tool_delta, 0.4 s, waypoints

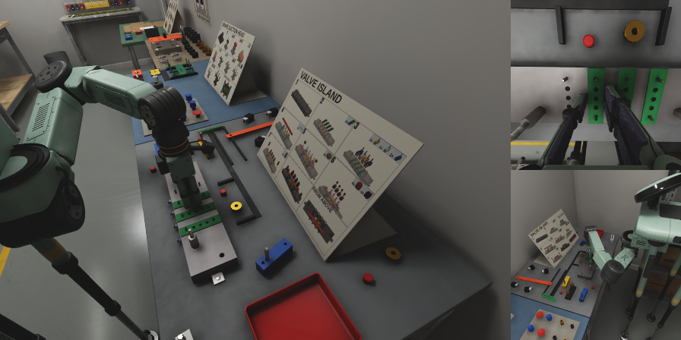R -196 467 469, 0 100 0, 41 0 -91, 29. Base. Camera 517, -4 64 77, 100 6 0

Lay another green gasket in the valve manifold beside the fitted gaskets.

R500500496500500500511 B500500500
